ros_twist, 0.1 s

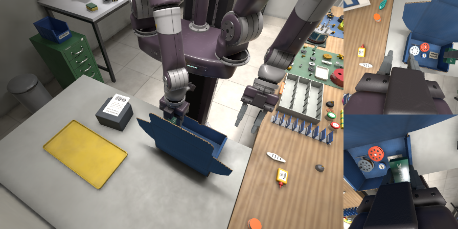R 329 86 117, 4 -1 -100, -6 -100 1, 44. L 280 329 210, 57 0 -82, 0 -100 0, 42. Base. Camera 684 276 710, -52 -29 -80, -48 88 0

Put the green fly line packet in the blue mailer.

right_twist: {linear: {x: 0.014, y: 0.033, z: -0.206}, angular: {x: 0.00, y: 0.00, z: 0.00}}
right_gripper: {position: 0.034}
left_twist: {linear: {x: 0.000, y: 0.000, z: 0.000}, angular: {x: 0.00, y: 0.00, z: 0.00}}
left_gripper: {position: 0.042}
cmd_vel: {linear: {x: 0.000, y: 0.000}, angular: {z: 0.00}}
